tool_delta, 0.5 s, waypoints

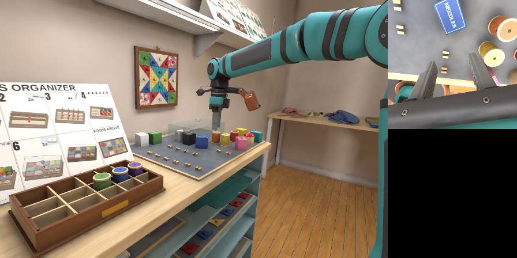R 100 173 826, 0 100 0, 30 0 95, 50. Camera 1136, 1 22 97, 100 -4 0

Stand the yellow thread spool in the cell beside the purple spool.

R470578523500500511504
